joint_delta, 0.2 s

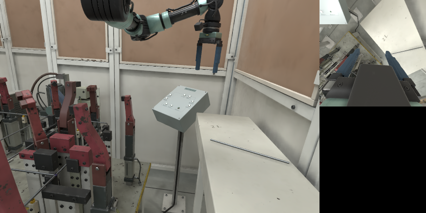R joints -49 82 70 99 -84 -111 -46, 490 22 1101, 0 0 -100, -1 -100 0, 80. Torso joints 654. Camera -143 -479 1173, 60 75 -30, 79 -61 5

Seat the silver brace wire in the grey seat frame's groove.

R527528566525478561484500 T508
